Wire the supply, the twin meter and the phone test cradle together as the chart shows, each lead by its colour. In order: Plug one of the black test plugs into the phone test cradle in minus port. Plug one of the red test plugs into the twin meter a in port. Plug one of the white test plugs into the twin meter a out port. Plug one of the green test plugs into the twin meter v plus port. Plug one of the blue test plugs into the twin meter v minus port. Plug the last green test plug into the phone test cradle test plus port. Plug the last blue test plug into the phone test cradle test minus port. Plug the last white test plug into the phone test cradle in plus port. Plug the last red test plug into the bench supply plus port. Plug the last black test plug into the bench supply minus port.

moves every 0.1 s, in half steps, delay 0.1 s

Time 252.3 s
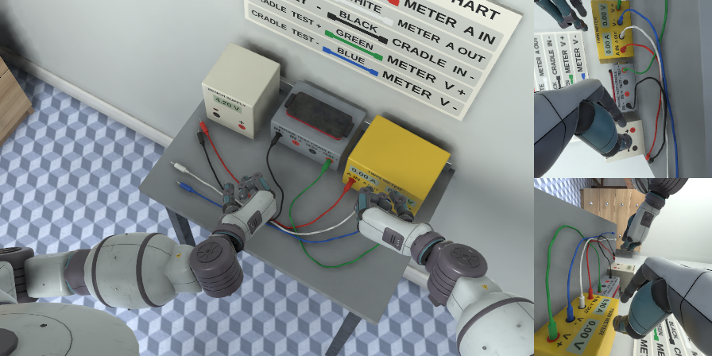C565 R559783369511550586401495516016t521533653i523583655m508555593e607701225 L485798381459550576413506450006t521461653i524423655m509446593e374799327

L468514505500472500500
L471516507500474502500e517510486
L471520509500476502500
L471520509502476502500
L473520507500478500500
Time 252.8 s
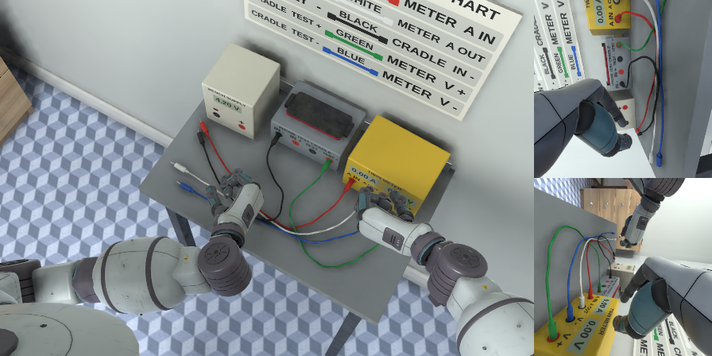C565 R559783369511550586401495516016t521533653i523583655m508555593e607701225 L475803382443550564428505431006t521461653i524423655m509446593e377802322

L475518507500480500500
L475516507500480500500e516516460
L477516506500480502500e522524442
L478516504500482502500e524524437
L478516506502482500500e519518452
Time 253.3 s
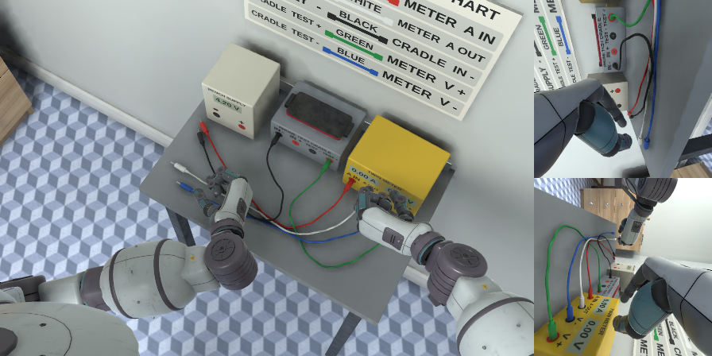C565 R559783370511550586401495516016t521533653i523583655m508555593e607701225 L468807384431550552442505419006t521461653i524423655m509446593e382806311

L478516506502484500500e518514460
L482514506500488502500e515510468
hold
hold
hold
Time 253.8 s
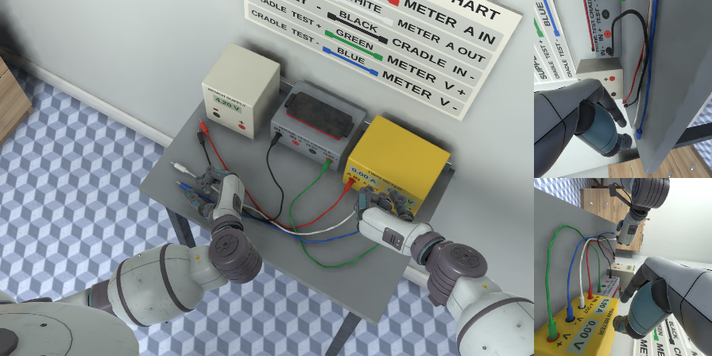C565 R559783370511550586401495516016t521533653i523583655m508555593e607701225 L463810384426550545451505413006t521461653i524423655m509446593e385808305

hold
L498502500t500499500i500501500
L494504503502498498500
L492506505
L493508507502498500500
L493508507502498500500
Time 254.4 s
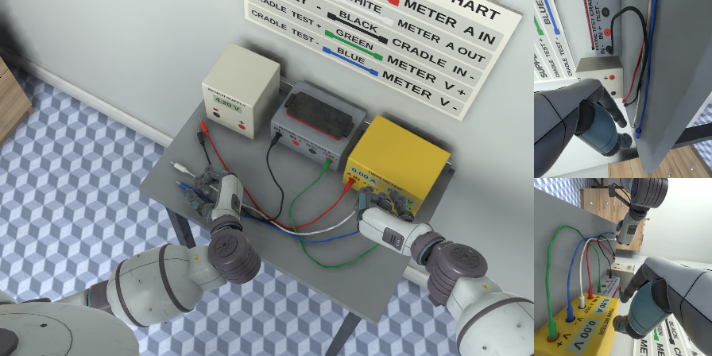C565 R559783369511550586401495516016t521533653i523583655m508555593e607701225 L462811385426550545452506413005t521460653i524424655m509446593e384808305

L492508505502498500500
L492508505502498500500
L493508507502498500500
L493506507502498498500
L493506507502498498500
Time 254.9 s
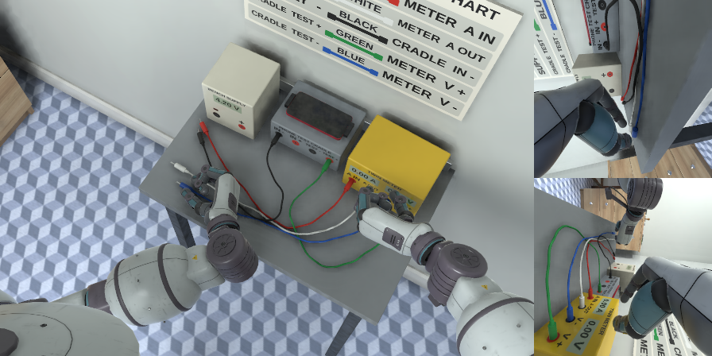C565 R559783369511550586401495516016t521533653i523583655m508555593e607701225 L460813387425549544453508412004t521460653i524424655m509446593e382808304

L494508505
L496508502500498500500
L500506502
L500506502
L500506500
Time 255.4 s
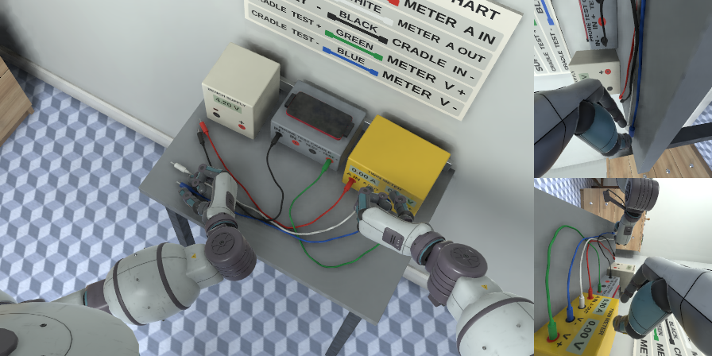C565 R559783369511550586401495516016t521533653i523583655m508555593e607701225 L459815388425550543455509411004t521460653i524424655m509446593e382808304

L500508498
L500508498
L500508498
L500506500
L500506500
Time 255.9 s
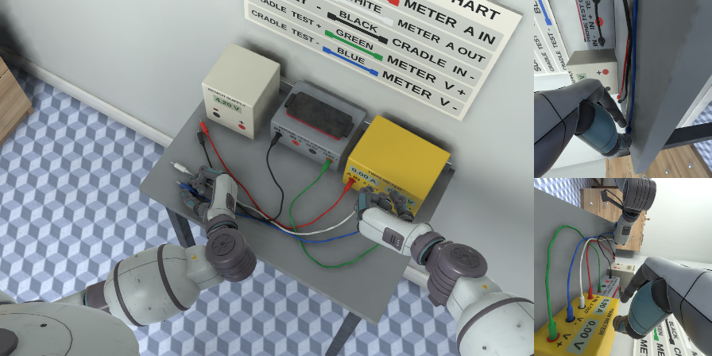C565 R559783369511550586401495516016t521533653i523583655m508555593e607701225 L459817387425550543455509411004t521460653i524424655m509446593e382808303

L500508500
L500508500
L500508500
L500508500
L500500500t503501500
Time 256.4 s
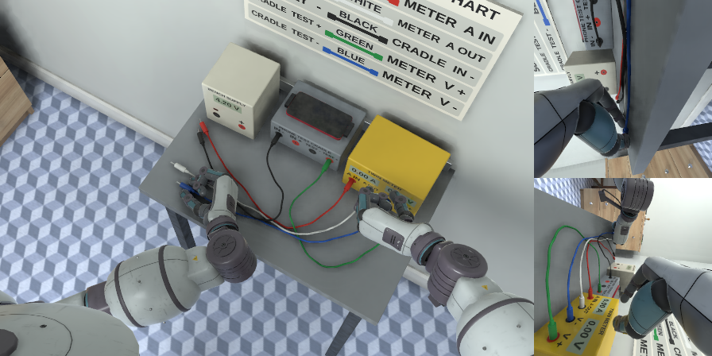C565 R559783369511550586401495516016t521533653i523583655m508555593e607701225 L459818387425550543455509411004t519459653i524424655m509446593e382808303

L500500502t504501500
hold
Lt504500501
hold
Lt505500501
Lt505500500
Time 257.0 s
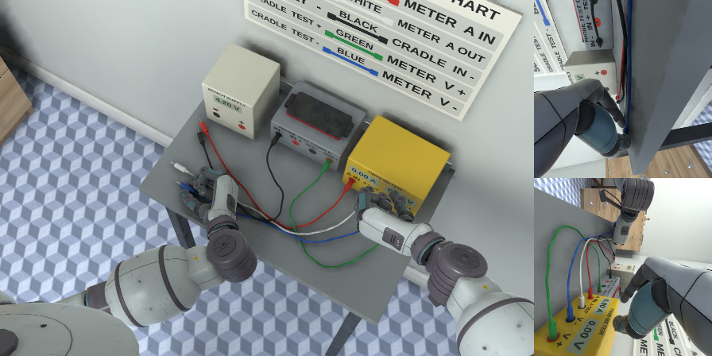C565 R559783369511550586401495516016t521533653i523583655m508555593e607701225 L459818387425550543455509411005t520460653i524424655m509446593e382808303

L498504500
L498508500t505500500
hold
L498508502t505499500
L498510502t503496500i501504500
Lt502495500
Li500505500
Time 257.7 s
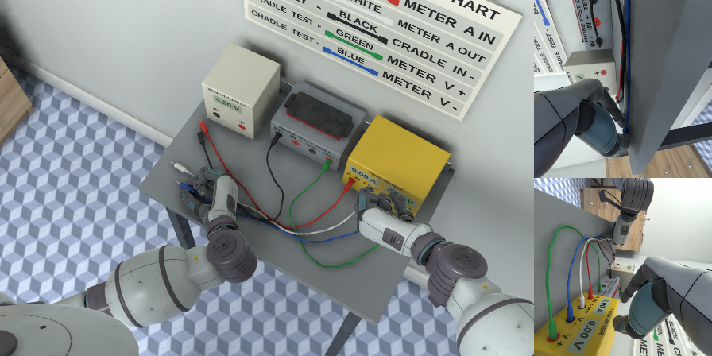C565 R559783369511550586401495516016t521533653i523583655m508555593e607702225 L459818387425549543455509411003t519459653i524425655m509446593e382808303

Lt502495500i501506500
L498512502t502495500i501507499
Lt502499500i501504499
L496512500t502496499i501507498m500500499
Lt503493498i502510497m500501496
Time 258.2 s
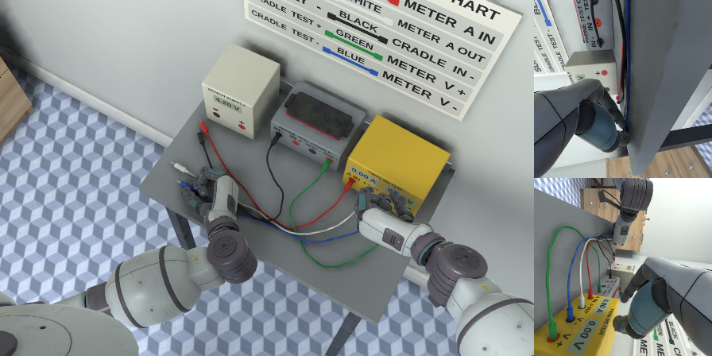C565 R559783369511550586401495516016t521533653i523583655m508555593e607702225 L460818387425549544455510411000t519455653i524427656m509446593e382808303

hold
Li502512497m500500496
Lm500500496
hold
L500502502500500500500t502493498m500500496
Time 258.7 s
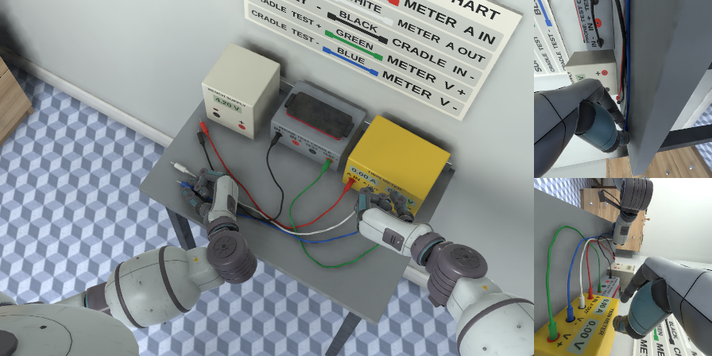C565 R559783369511550586401495516016t521533653i523583655m508555593e607702225 L460818387425549544455510412000t520454653i524427656m509446586e382808303

L498500502498500500500
L496500500496500500500m500500496
L496496500
L498492500t502493498i502509497m500499497
L498490500t502495499i501507498
